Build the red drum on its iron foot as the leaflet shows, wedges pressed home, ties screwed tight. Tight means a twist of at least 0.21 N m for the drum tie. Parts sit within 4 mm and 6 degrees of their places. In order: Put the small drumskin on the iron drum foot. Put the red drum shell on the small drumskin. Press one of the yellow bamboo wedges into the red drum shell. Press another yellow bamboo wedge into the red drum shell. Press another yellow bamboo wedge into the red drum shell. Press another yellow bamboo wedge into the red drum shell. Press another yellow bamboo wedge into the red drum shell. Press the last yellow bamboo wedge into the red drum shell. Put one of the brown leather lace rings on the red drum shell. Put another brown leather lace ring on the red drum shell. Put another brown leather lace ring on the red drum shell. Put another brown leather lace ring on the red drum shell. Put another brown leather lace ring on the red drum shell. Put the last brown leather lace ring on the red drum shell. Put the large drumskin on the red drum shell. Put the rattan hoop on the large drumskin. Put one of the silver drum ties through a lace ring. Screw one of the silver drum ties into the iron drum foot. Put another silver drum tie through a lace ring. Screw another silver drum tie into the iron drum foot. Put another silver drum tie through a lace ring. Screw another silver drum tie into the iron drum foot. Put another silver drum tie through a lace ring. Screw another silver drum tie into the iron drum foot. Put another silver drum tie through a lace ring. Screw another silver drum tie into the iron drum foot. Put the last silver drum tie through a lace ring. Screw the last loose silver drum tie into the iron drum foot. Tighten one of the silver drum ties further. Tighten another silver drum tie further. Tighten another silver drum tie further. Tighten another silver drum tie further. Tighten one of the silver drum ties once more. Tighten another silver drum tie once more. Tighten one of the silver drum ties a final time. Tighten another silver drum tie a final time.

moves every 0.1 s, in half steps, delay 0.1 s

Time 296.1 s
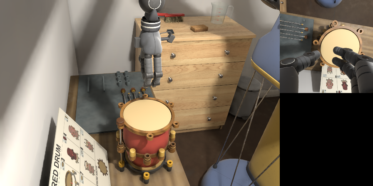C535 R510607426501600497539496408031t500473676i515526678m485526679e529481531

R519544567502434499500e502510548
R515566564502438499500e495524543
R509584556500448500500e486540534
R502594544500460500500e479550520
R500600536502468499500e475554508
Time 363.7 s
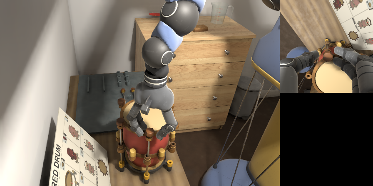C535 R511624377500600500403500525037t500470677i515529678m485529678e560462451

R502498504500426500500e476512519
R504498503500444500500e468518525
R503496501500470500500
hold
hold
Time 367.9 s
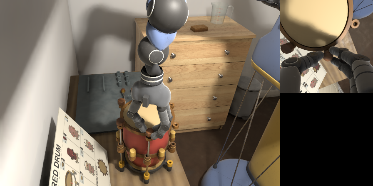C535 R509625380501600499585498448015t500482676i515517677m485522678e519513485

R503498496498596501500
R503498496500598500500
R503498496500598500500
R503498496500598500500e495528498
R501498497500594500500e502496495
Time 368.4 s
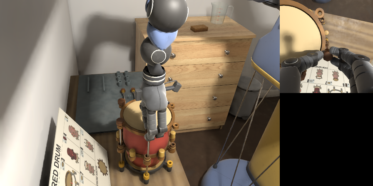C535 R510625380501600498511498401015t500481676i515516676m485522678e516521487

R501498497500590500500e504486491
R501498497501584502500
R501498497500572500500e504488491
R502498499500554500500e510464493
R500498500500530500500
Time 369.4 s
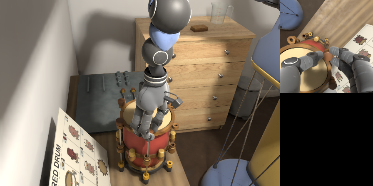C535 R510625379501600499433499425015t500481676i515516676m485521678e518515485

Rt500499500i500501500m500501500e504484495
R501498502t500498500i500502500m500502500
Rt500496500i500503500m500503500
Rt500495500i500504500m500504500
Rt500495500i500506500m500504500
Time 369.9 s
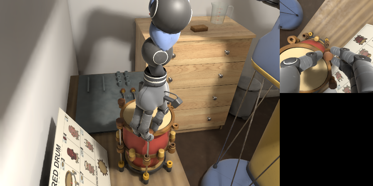C535 R510625379500600499433499426022t500478676i515521677m485524678e519512485

Rt500496500i500506500m500501499
Ri500506501
Ri500502501
R504498498501494502500t500499500
R502498499501476502500
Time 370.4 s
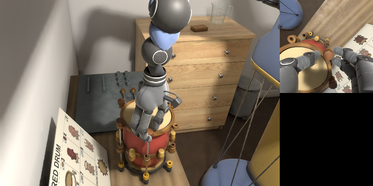C535 R510625379500600499434499425031t500473676i515528678m485526678e519512485

R502498499500452500500i500499500
R502498499500426500500e507478496
R501498502500410500500
R500496500500404500500e512470492
R497496499500402500500
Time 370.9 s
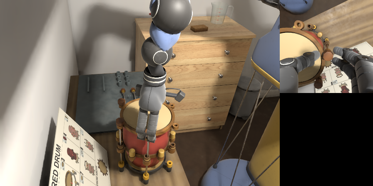C535 R510625379500600498488498401032t500472676i515527678m485526677e521505484

R499496498500400500500e515466486
R499498498500398500500
R501498497501398502500e519464481
R499498498501398502500
R499496498500398500500e520466478
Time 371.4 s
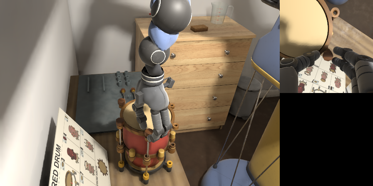C535 R509625379501600499574498432032t500472676i515527678m485526677e526495480

R500498496500398500500
R502496495500398500500e525464474
R503498496500398500500
R502496495500396500500e528462472
R502498495500394500500
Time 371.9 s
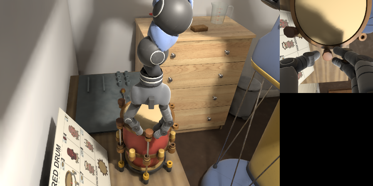C535 R509625379502600499598498521032t500472676i515527678m485526677e533484473

R504498495498392501500e533464467
R504498495498394501500
R505496497500394500500
R505496497500392500500e538468460
R505496497498392501500
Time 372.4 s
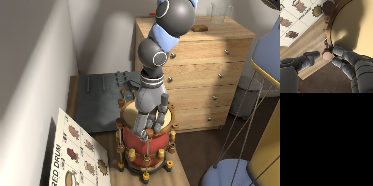C535 R509625378502600500534499594032t500472676i515526678m485526677e543473464

R505498497498392501500
R506498499500392500500e540474459
R504496500500394500500
R506496499498394501500
R504498500498398501500
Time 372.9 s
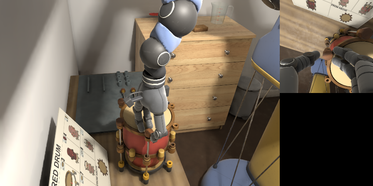C535 R510625377501600500439500579032t500472676i515526678m485526677e555465454

R504498503500402500500e527492473
R504498503500402500500e510500488
R504498503500404500500e496504502
R502496504500420500500e485508510
R504498503500440500500e479512515
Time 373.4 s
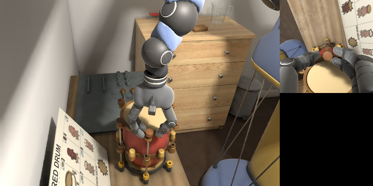C535 R510625378500600499400500500032t500472676i515526678m485526677e558463452

R503498501500464500500
Re490510503
hold
hold
Rt500502500i500497500m500498500
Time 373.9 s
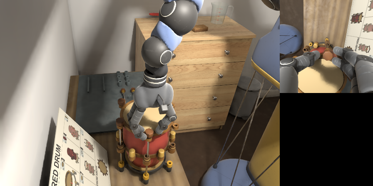C535 R510625378500600499402500478032t500472676i515526678m485526677e557463454

Rt500511500i500489500m500490500e488510504
Rt500502500i500498500m500499500
Rt500501500i500498500e488510506
Rt500504500i500499500m500502500
Rt500506499i500495499m500496500
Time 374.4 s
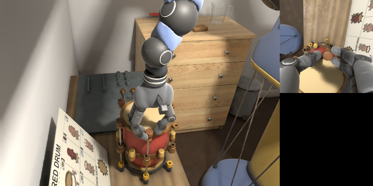C535 R510625378500600499402500479023t500477676i515521678m485524678e555464455

Rt500509497i500492497m500492498
Rt500508497i500491497m500491498
R502498499500502500500t500509497
R504496498500520500500t500506498i500493499m500494499e470520520
R503496496500544500500m500495499e441542543
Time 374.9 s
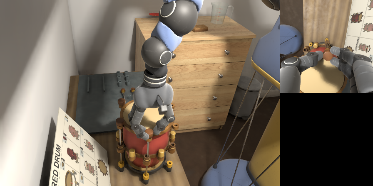C535 R510625378500600499401500484017t500481676i515519678m485521678e553465457

R501498497500572500500t500507498i500493498m500494498e421564561
R501498497500594500500t500508497m500492497
R501498497500606500500t500509497i500493497m500491497
R501498497503610501500t500510496i500493497
R501498497502608499500
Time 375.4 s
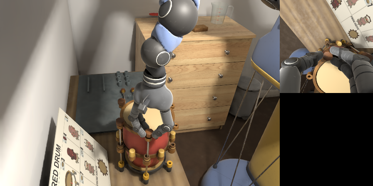C535 R510625377501600499423501564016t500481676i515518678m485521678e538478469

R499498498500608500500
R500498500500608500500
R500498500500608500500
R500498500500606500500
R501498502502604499500
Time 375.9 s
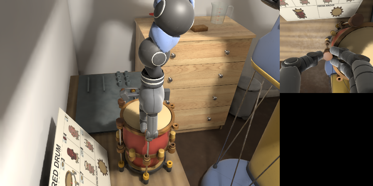C535 R509625377501600499513501599016t500481676i515518678m485521678e529491477

R501498502502602499500
R501498502500602500500e479542511
R504498503501598502500e488528506
R504498503502590499500e490524503
R504498503502588499500
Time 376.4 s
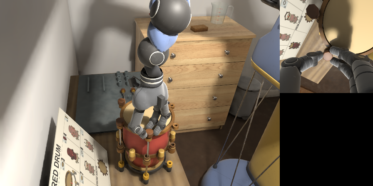C535 R508625378501600499587499550016t500481676i515518678m485520678e524500481

R504498503500594500500
R504498503500600500500e483542511
R504498503500600500500
R505498502500598500500
R505498502500598500500e488538506
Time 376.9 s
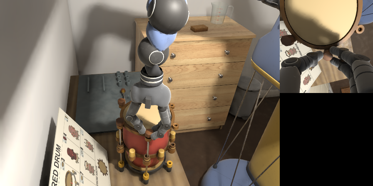C535 R508625379501600498593498463016t500481676i515518677m485521678e520510485

R505498502500598500500
R506498499500598500500
R506498499500598500500e493532499
R506498499499598498500
R506498499499598498500
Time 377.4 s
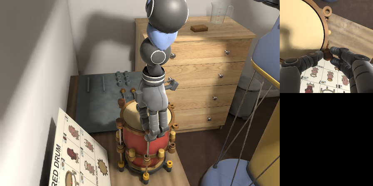C535 R509626379500600498527498404016t500481676i515518678m485521678e517518487

R506498499502596499500e495526496
R505498497502592499500e503492489
R505498497500586500500e504488494
R505498497500576500500e505484493
R504498498500562500500e509472491
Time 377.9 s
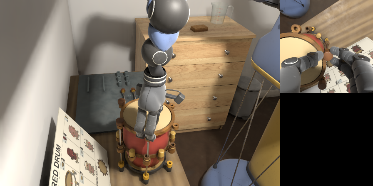C535 R510626379500600499448499415016t500481676i515518678m485521678e517518486

R504498498500538500500t500509497m500490497e508476489
hold
Rt500507497i500494498m500491497
Rt500505498i500496499m500493498
Rm500494498
Rt500502499i500498499m500497499e503492496
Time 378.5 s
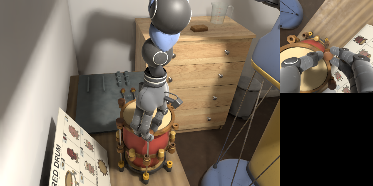C535 R510626379500600499434499424016t500481676i515518678m485521678e518514485

Rt500499500i500501500m500501500
Rt500498500i500502500m500502500e504488495
Rt500497500i500503500m500503500
R502496499t500496500i500504500m500504500
Rt500494500i500506500m500505500
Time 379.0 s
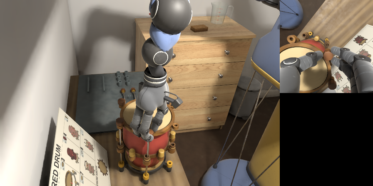C535 R510626379500600499435499424022t500478676i515521678m485524678e519511485

Ri500506500m500503500
Rt500497501i500503500m500501500
Rt500498501m500499500
hold
R502498499500482500500
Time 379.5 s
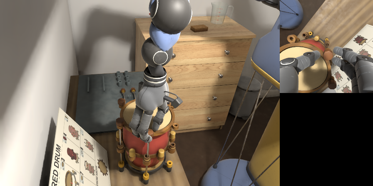C535 R510625379500600499435499424032t500472677i515527678m485527678e519511485

R502498499500458500500
R502498499500434500500
R503500501501414502500e510472493
R500498500501404502500
R497496499500402500500e513466491
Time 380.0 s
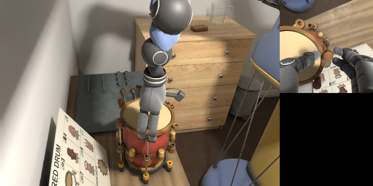C535 R510626379500600499493499400032t500472677i515527678m485527678e521505484

R499498498500402500500
R499496498500400500500e515468486
R499498498500398500500
R499496498500398500500e519462481
R501498497500396500500
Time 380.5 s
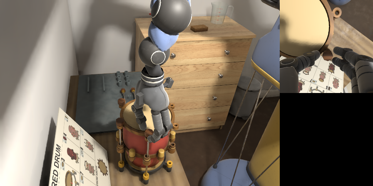C535 R509626379502600498577498436032t500472677i515527678m485527678e526495480

R500496496501396502500
R500498496501398502500e525466474
R502498495500398500500
R502496495500398500500e528464472
R503496496500396500500
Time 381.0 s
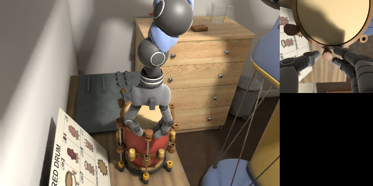C535 R508626378502600499596499526032t500472677i515527678m485527678e533484473

R503496496498394501500e533462467
R504498495498392501500
R504498495500392500500
R505498497500394500500e538470460
R504496498500392500500
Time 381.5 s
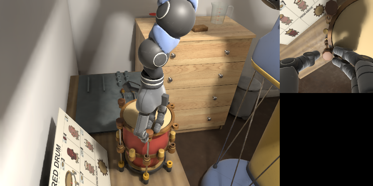C535 R509626377501600500530500596032t500472677i515527678m485527678e543473464

R505496497500392500500
R507498496498392501500
R506498499498394501500e541476461
R505498502500394500500
R505496502500396500500
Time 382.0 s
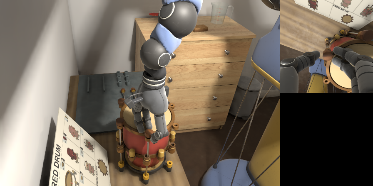C535 R510626377500600500435500576032t500472677i515527678m485527678e556465454

R504496500500400500500e520492478
R505498502500402500500e504500494
R502498504500404500500e496504502
R502498504500414500500e488506508
R504496503500432500500e480510517
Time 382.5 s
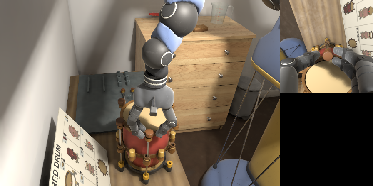C535 R510625378500600500400500497032t500472677i515527678m485527678e558463452

R503496501500458500500e479512515
R503498501500482500500
hold
R504498498500500500500
R504498498
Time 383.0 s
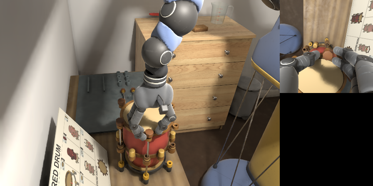C535 R510625378500600499403500477032t500472677i515527678m485527678e556464454

hold
Rt500506500i500495500m500495500
Rt500508500i500492500m500493500e488510504
Rt500504498i500497499m500497499
Rt500504500i500497500m500499500e487512505
Rt500505500i500495500
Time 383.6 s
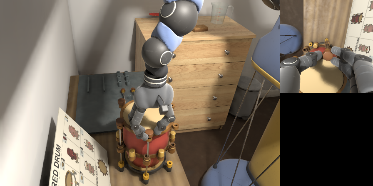C535 R510625378500600499403500477021t500478676i515521678m485522678e555464455

Rt500503501i500496501
R504498498500504500500t500501500i500499500m500499500
R504498498500524500500t500505497i500497498m500495498e466526522
R503500496500550500500t500509496i500493497m500492498e433550550
R499500498500578500500t500510496i500492497m500490497e420568559
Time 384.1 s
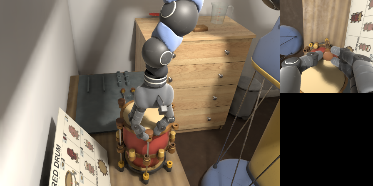C535 R511625378500600499401500490018t500481676i515520678m485523678e548469461

R499498498500598500500t500508497i500494498m500491498
R499498498500606500500t500509496i500494497m500492497
R501498497502608499500i500494498
R501498497502610499500t500510496
R499498498501610502500
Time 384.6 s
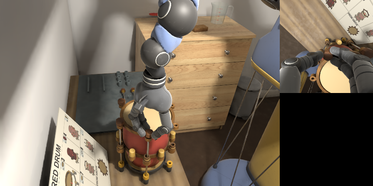C535 R510625377501600499432501573016t500481676i515518677m485521678e535482471

R500498500501608502500
R500498500500606500500
R501498502500606500500
R501498502500604500500
R501498502502602499500e478544514
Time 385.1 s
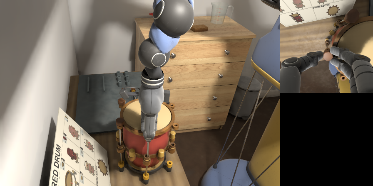C535 R509626377501600499525501597016t500481676i515518677m485521677e527495478

R501498502502602499500
R504498503500596500500e486530507
R504498503500590500500e490522507
R504498503500590500500
R504498503500594500500
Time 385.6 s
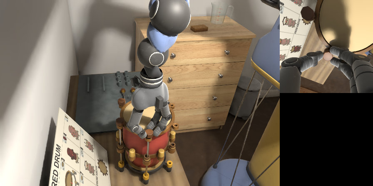C535 R508626378501600499592499540016t500481676i515518677m485521677e523502482

R504498503500600500500e483542511
R505498502500600500500
R505498502500598500500
R505498502499598498500e488536506
R506498499499598498500
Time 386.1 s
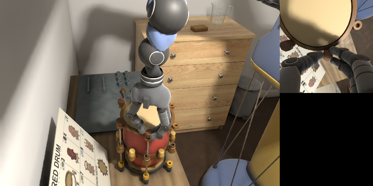C535 R509626379501600498588498452016t500481676i515518677m485521677e519512486

R506498499500598500500
R506498499500598500500
R506498499500598500500e493534499
R505498497500598500500
R505498497500596500500e497518495
